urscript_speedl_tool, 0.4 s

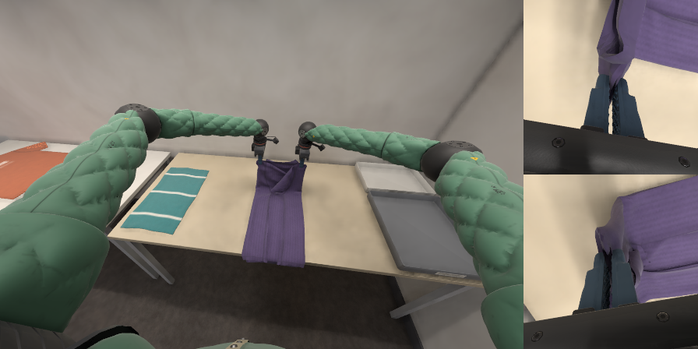R 221 605 770, 0 100 1, -12 1 -99, 5. L -9 605 800, 0 100 1, -14 1 -99, 6. Base. Camera 822, 0 66 75, 100 0 0

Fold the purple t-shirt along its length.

speedl(in_tool([0.000, 0.178, -0.110, 0.05, 0.00, 0.00]), a=5) # right
rq_move(245) # right
speedl(in_tool([0.001, 0.179, -0.112, 0.05, 0.00, 0.00]), a=5) # left
rq_move(238) # left
set_base([0.000, 0.000, 0.000])
